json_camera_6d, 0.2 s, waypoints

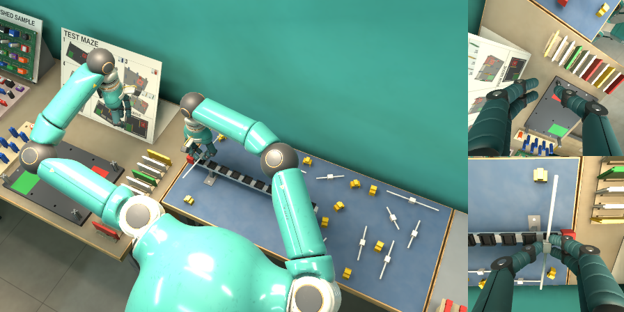R -102 -3 1421, 4 58 82, -90 -33 28, 8, tips 0 -12 145, 12 12 146, -12 13 146. L -338 -114 1376, 5 57 82, -2 82 -57, 24, tips 0 21 145, 12 -20 147, -12 -20 147. Base. Camera 1262, -5 -57 -82
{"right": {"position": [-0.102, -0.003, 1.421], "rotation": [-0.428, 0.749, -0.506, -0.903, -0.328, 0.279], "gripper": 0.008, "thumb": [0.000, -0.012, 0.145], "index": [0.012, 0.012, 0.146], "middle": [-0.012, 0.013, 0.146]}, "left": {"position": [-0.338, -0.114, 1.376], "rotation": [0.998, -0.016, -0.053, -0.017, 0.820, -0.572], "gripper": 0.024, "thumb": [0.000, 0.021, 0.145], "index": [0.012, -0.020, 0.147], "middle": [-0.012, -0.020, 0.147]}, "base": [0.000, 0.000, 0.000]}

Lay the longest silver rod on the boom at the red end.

{"right": {"position": [-0.108, -0.005, 1.427], "rotation": [-0.428, 0.752, -0.501, -0.903, -0.331, 0.275], "gripper": 0.000, "thumb": [0.000, -0.008, 0.143], "index": [0.012, 0.009, 0.145], "middle": [-0.012, 0.007, 0.144]}, "left": {"position": [-0.338, -0.114, 1.376], "rotation": [0.998, -0.016, -0.054, -0.017, 0.820, -0.572], "gripper": 0.023, "thumb": [0.000, 0.021, 0.145], "index": [0.012, -0.020, 0.147], "middle": [-0.012, -0.020, 0.147]}, "base": [0.000, 0.000, 0.000]}
